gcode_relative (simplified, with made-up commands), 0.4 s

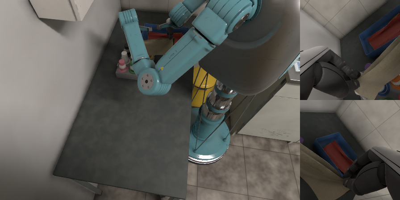R 339 114 234, -2 -2 -100, 80 -60 0, 0, tips 15 48 122, 20 59 125, 5 60 123. L 444 273 235, 3 2 -100, -83 56 -1, 0, tips 18 -41 123, 20 -56 125, 5 -52 123. Base. Camera -200 705 885, 41 -35 -84, -65 -76 0

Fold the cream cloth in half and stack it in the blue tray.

M100 (base) 23.9 -20.6 -11.7
